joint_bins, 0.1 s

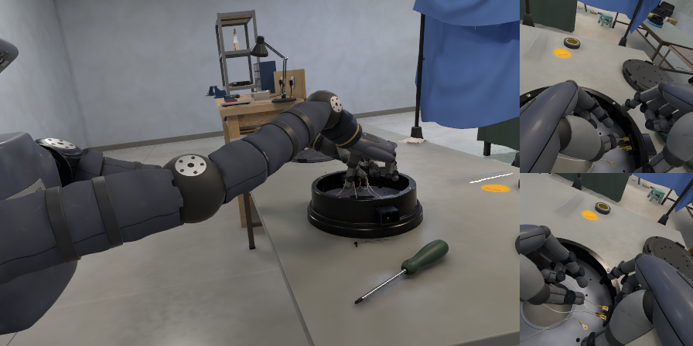R joints 89 -15 -59 28 43 -63 53, 756 114 115, 10 30 -95, 99 -11 7, 61, tips 15 -5 125, 15 98 126, 6 44 74, -10 40 66, -22 39 60. L joints 62 17 -15 59 60 -67 31, 762 156 120, 9 -80 -59, -99 -11 0, 1, tips 15 -35 125, 16 -58 125, 6 -44 74, -10 -40 66, -21 -39 60. Torso joints 438. Camera 425 -599 368, 11 96 -27, 98 -15 -11

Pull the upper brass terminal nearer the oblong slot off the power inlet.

127 127 128 126 128 129 128 162 128 128 128 128 128 128 128 128 128 128 128 128 128 128 128 129 128 128 126 128 126 131 4 128 128 128 128 128 128 128 128 128 128 128 128 128 128 128 128
